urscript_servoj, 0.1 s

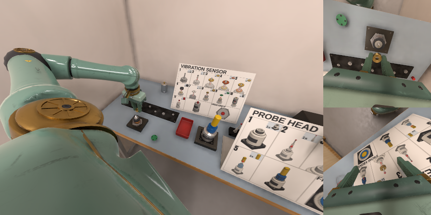R joints 121 33 -119 80 -95 97 -173, 547 -226 250, 0 0 -100, -5 100 0, 110. L joints 66 101 -78 123 109 -85 70, 295 469 107, 0 0 -100, -36 93 0, 25. Torso joints 366. Base. Head 48 45. Camera 111 60 546, 47 53 -71, 74 -67 0
servoj([2.1171, 0.5708, -2.0740, 1.3958, -1.6668, 1.6888, -3.0125]) # right
rq_move(0) # right
servoj([1.1488, 1.7584, -1.3697, 2.1499, 1.9087, -1.4908, 1.2140]) # left
rq_move(198) # left
set_torso([0.366])
set_base([0.000, 0.000, 0.0000])
set_head([0.8361, 0.7839])

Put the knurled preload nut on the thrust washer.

servoj([2.1185, 0.5712, -2.0739, 1.3962, -1.6669, 1.6896, -3.0129]) # right
servoj([1.1718, 1.7992, -1.4143, 2.2157, 1.8809, -1.4696, 1.2604]) # left
rq_move(211) # left
set_base([0.000, 0.000, -0.0002])
